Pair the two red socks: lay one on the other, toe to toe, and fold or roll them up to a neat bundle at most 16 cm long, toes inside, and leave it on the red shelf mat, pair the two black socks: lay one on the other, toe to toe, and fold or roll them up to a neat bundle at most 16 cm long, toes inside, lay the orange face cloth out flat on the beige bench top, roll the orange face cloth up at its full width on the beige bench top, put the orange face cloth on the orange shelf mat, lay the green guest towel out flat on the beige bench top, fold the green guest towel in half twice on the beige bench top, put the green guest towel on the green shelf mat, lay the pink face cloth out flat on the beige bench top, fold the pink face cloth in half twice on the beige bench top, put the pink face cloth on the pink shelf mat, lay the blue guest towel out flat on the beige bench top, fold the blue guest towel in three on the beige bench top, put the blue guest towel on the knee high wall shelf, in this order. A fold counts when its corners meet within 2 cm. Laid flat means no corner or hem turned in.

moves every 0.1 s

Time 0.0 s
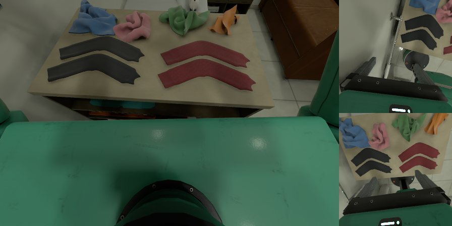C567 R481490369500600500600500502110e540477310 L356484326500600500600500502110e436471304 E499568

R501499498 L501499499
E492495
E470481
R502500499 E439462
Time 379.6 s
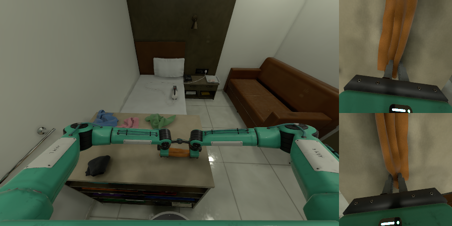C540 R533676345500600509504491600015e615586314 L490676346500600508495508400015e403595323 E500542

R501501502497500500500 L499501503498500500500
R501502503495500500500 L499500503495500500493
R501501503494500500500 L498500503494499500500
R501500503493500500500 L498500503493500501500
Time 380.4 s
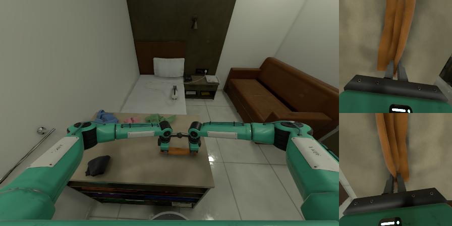C540 R533675347499599488504512599010e611585316 L490675348499599488495488401012e408595325 E500542

R500497501484500500500 L499496501484500501500
R500496501485500500500 L499496500484500501500
R501496501485500501500 L499496501485500501500
R500496504486500501500 L500497504487500501500
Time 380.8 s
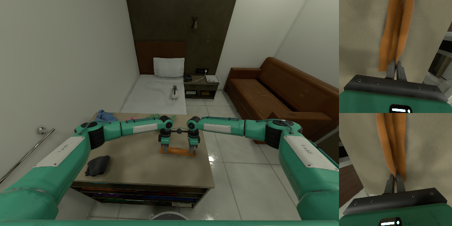C540 R533674348498594465504535594008e605587319 L490673349498594465495465407007e414596325 E500542

R500497505487500500500 L499498505487500501500e522501504
R500497505487500500500 L499498505487500501496
R500497505487500500500 L499497505487500500500
R501498505487500500500 L499498505487500500500
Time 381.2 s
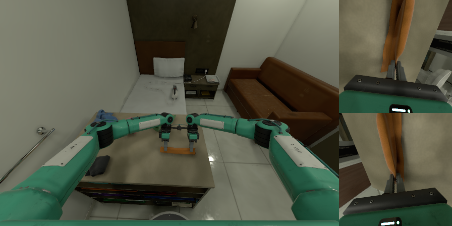C540 R533672350497583445504555583007e597590321 L490672352497583445496445417006e423597326 E500542

R501499504487500500500 L499499505487500501509
R500500504487500500500 L499501505487500501500
R500501505487500500500 L499502505487500501500
R500500505487500501500 L499501504488500501500
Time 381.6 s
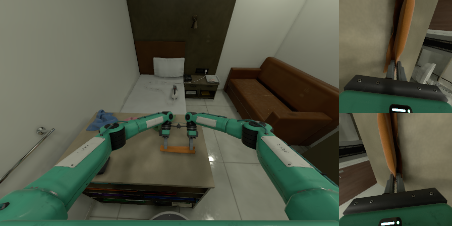C540 R533672352497572431503569572007e586594323 L490672354497572431496431428007e438599326 E500542

R500499502492500500500 L499500501493501501500
L499499499498501501500
hold
hold
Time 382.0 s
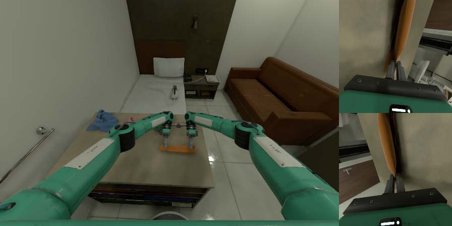C540 R533673354496565424503576565007e581596324 L491673355496565424497424435007e446600325 E500542

R500500501505500500505e504494502 L499500500506500500515
R500500502511500500506e513489501 L499500501511500499506
R500499502513500500500 L498499501513500499500
R499498501513500499505 L499499500513500499505
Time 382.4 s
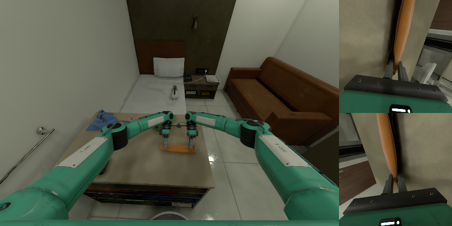C541 R534673354497574433503567574013e587592324 L490673356496574433496433426014e436599326 E500542

R499500501514500499500 L500500501514500499505
R500500503515500500506 L500500503515499499504
R500499503515500500500 L500499503515499499500e479491503
R500499503515500499508 L500499502515500499508
